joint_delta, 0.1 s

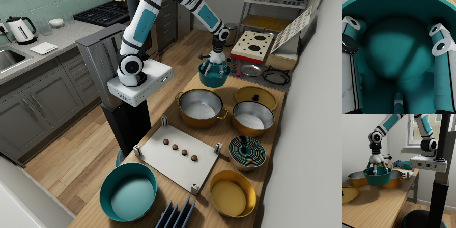R joints -58 26 108 -1 47 -22, 330 433 188, 0 -1 -100, 16 99 -1, 148, tips 0 -87 144, 79 -27 150, 48 64 151, -47 63 152, -78 -27 151. Torso joints 763. Base. Camera 706 -472 835, -43 52 -74, 79 61 -3

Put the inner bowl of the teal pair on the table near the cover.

R458549425504524538510t500467482i543487469m526541467r473540467l456487468 B500500500
